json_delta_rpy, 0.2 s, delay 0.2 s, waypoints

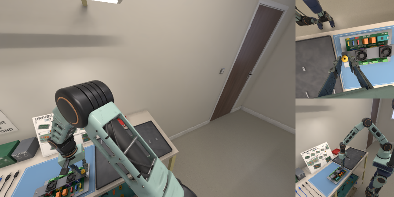R 423 313 90, 0 0 -100, -10 100 0, 24. Base. Camera 1 95 741, 78 -38 -51, -44 -90 0

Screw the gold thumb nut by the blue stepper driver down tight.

{"arm": {"position": {"x": -0.5, "y": 0.4, "z": -0.2}, "rotation": {"roll": 0.0, "pitch": 0.0, "yaw": -26.3}, "grip": 0.00}, "base": {"forward": -0.6, "left": -0.1, "turn_left": 0.0}}
